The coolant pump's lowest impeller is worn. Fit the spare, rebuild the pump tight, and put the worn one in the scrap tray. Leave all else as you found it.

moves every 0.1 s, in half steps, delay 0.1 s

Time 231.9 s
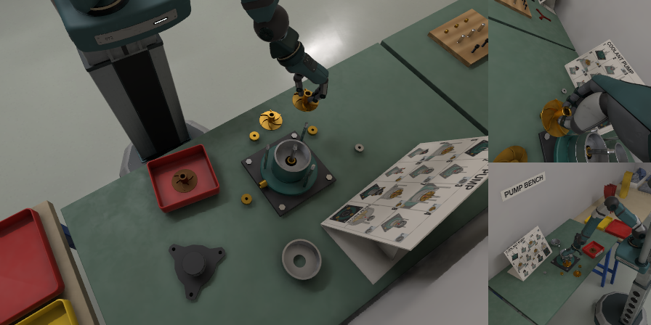C563 R542667383500600500594500467013t515533624i521563625m504558625e471541404

R477446412500518500500
R478460408500518500500
R478472408500518500500
R477484412500518500500
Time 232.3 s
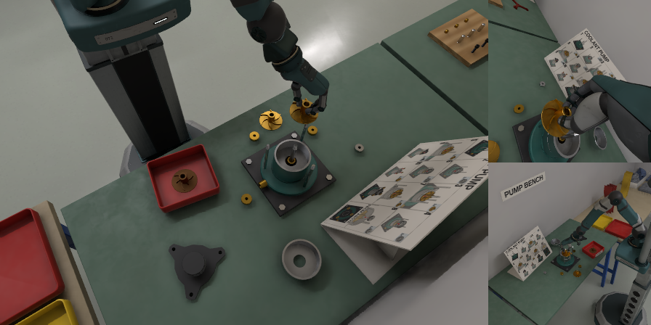C563 R537657364500600500589500454013t515533624i521563625m504558625e462535400

R478492420500516500500
R481506434500512500500
R486518446498510501500
R492526467
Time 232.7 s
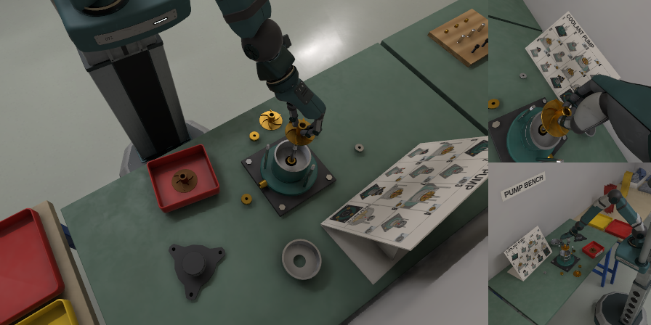C563 R534657349500600500583500445013t515533624i521563625m504558625e460536394

R495526487500502500500
R497516497
hold
hold
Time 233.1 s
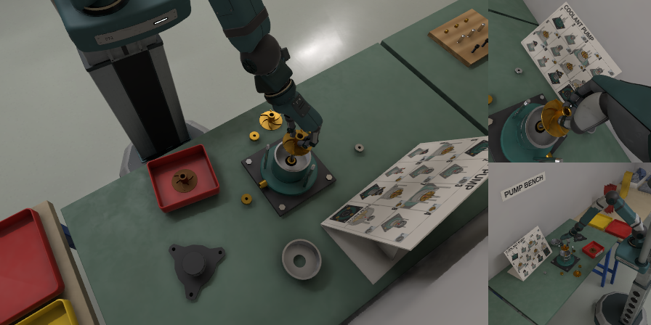C563 R533662346500600500582500443013t515533624i521563625m504558625e462539390

hold
R499504498
R497510499
R497512499500500500500
R497510499
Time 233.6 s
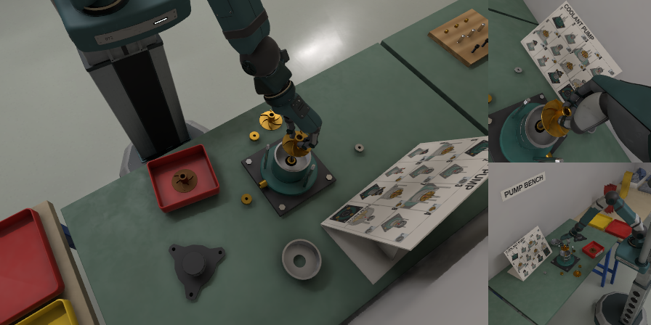C563 R533663346500600500582500443013t515533624i521563625m504558625e463540390

R497508499
R498508501
R500506500
hold
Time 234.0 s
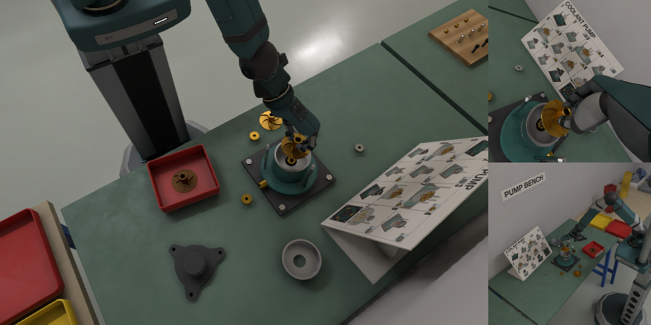C563 R532665346500600500582500443013t515533624i521563625m504558625e464541389

hold
hold
R498508501
R500518500
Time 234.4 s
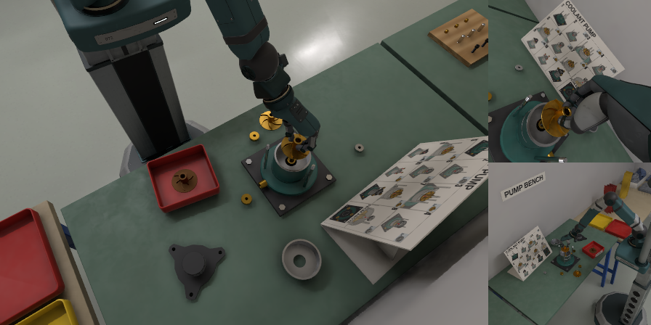C563 R532666346500600500582500443013t515533624i521563625m504558625e464542389

R500524500
R498526501
R498530501
R500536500
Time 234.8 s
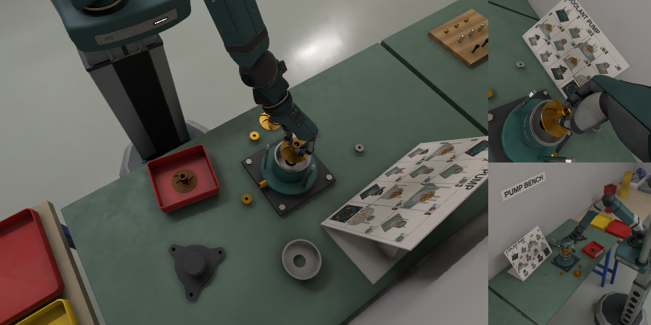C563 R532671346500600500582500443013t515533624i521563625m504558625e466545387

R502542499
R502544499
R500536500
R500524500
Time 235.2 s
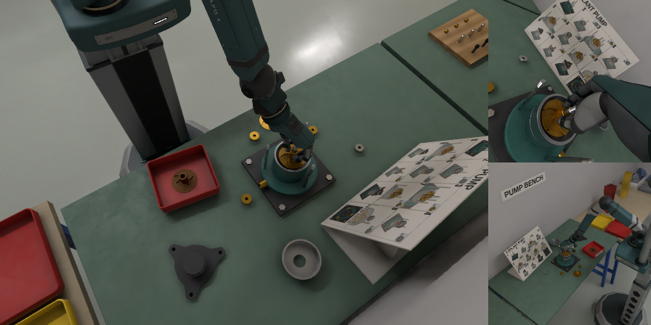C563 R532680346500600500582500443013t515532624i521562625m504558625e470551384

R500516500
R498512501
R500508500
R500502500
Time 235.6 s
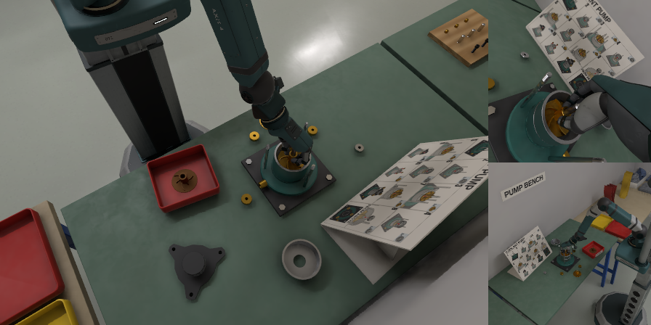C563 R532684346500600500582500443013t515532624i521562625m504557625e472554383

hold
hold
Rt501514496i500489496m500497498
Rt500505499i500496499m500499499
Rt500499500i500501500m500501500
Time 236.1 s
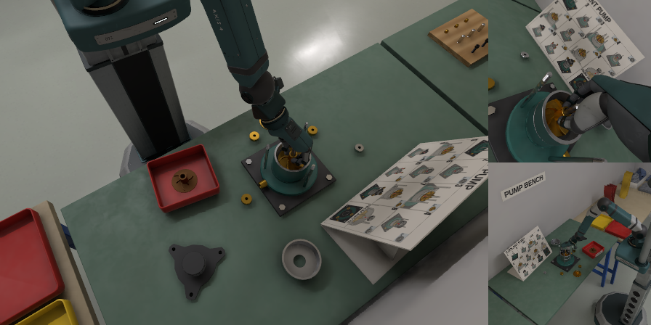C563 R532684346500600500582500443013t515532624i521562625m504557624e472554383

R500498500t500497500i499503500m500503500
Rt500495500i500505500m500505500
Rt500487500i500513500m500517500
Rt500490500i500510500
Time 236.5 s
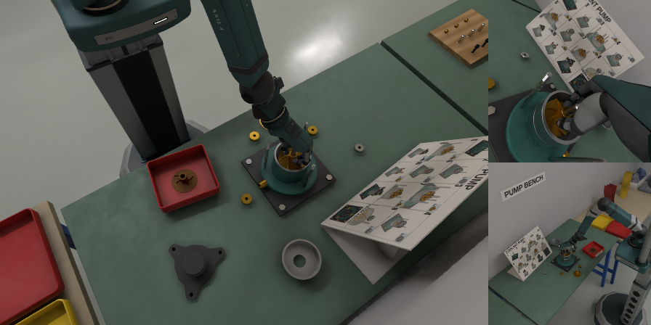C563 R532684346500600500582500443021t515528624i521566625m504562624e472554383

Ri500506500m500510501
Rt500499500
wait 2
Rm501501500
R500496500m501502500
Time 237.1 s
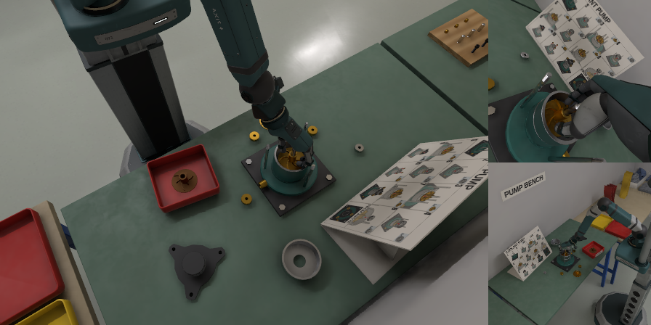C563 R532684346500600500582500443039t515520624i521575625m504573625e472554383

R498484501
R498468501m500501500
R498448501m499499500
R500434500
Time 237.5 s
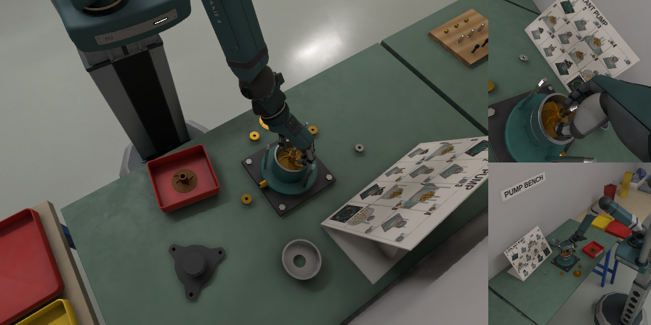C563 R532679346500600500582500443040t515520624i521575625m505575625e470551384

R500438500m500499500
R500454500
R500476500
hold
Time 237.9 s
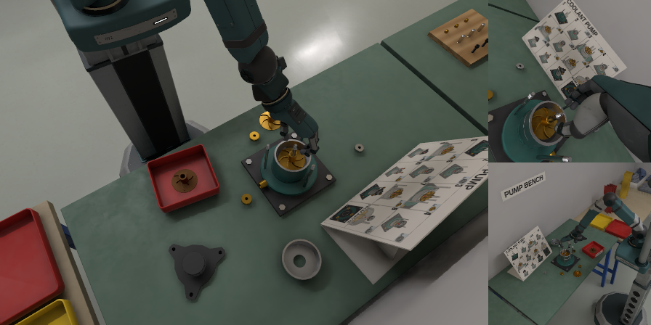C563 R532667346500600500582500443040t515520624i521575625m504574625e465543388

R500498500
hold
R499498498t500494500i500505500m500506500
R502488489500502500500t500482500i500517500m500518500
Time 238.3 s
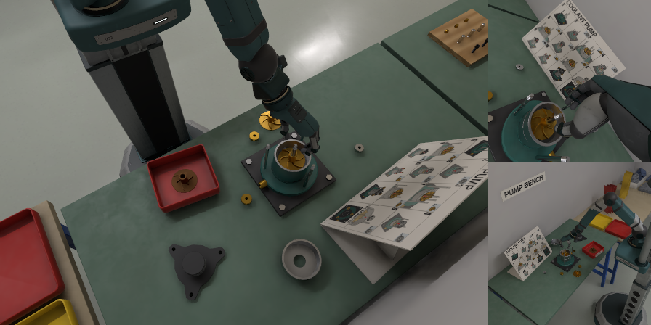C563 R532667346500600500582500443040t515520624i521575625m504574625e464542388

R503478475t500471499i500528500m500529500
R503480458500506500500t501469496i500530496m500530497
R503488439500508500500
R503496424498510501500
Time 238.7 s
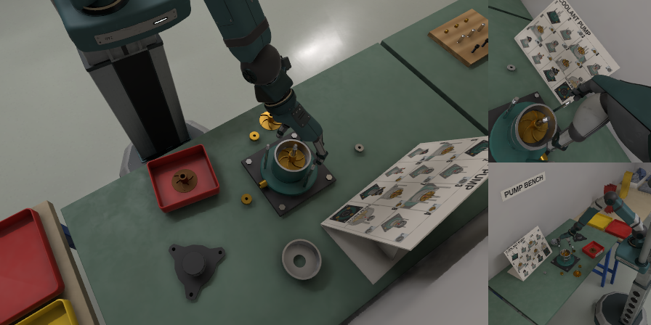C563 R533663339500600500580500440096t515490623i521605624m504605625e463542387

R501500412498510501500
R502504403498510501500m500501500
R504510398498510501500
R506524397498510501500i501504498
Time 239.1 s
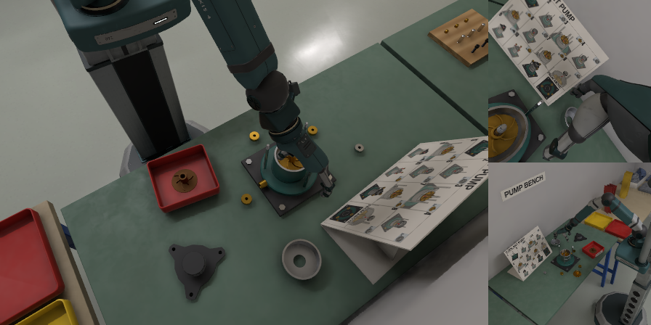C563 R534663320499600499576500435096t516484621i521606624m504610623e463547380

R507536401498510501500
R507550405497508499500
R505560411497508499500i500504498
R505568417497508499500
